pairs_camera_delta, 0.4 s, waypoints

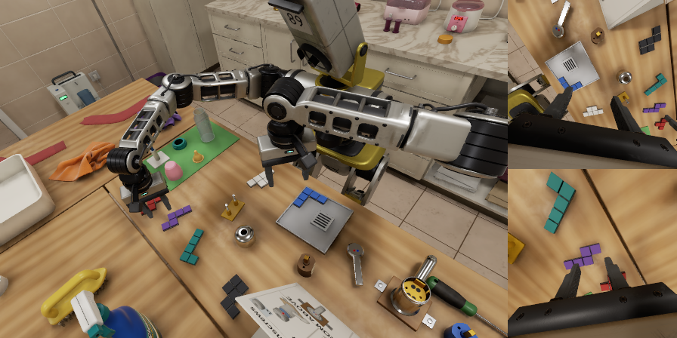R -280 120 791, 13 66 74, -90 39 -20, 45. L 78 19 616, 13 66 74, -98 20 -1, 70. Base. Camera 714, -13 -66 -74

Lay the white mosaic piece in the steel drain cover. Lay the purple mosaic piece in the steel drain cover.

R: position x=+7 y=+15 z=+12 rotation rx=-0.1 ry=-0.3 rz=-0.4 grip=+21 | L: position x=-9 y=-11 z=+28 grip=-2 | base forward=+0 left=+0 turn_left=+0.0
